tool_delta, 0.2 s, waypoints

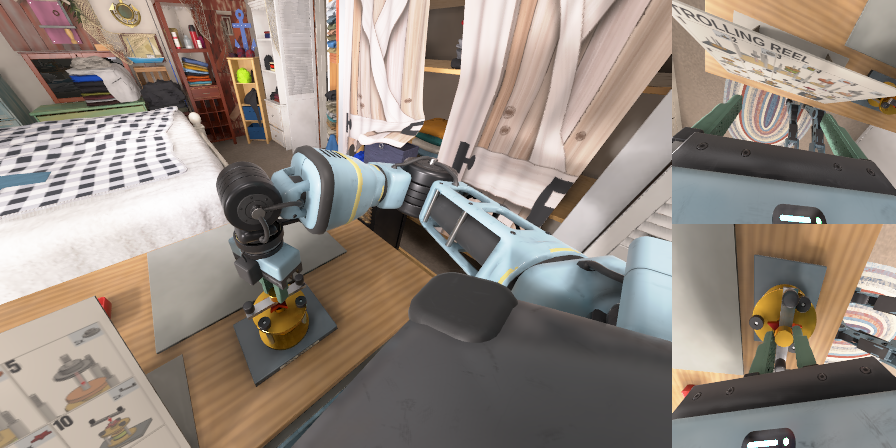R -113 362 247, -1 100 0, 84 1 -55, 25. L -426 168 -31, 0 100 0, 75 0 67, 110. Base. Head -42 39. Camera 505, 0 63 78, 100 0 0

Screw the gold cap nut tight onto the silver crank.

R500501500500500477514 L500500500 B500500500
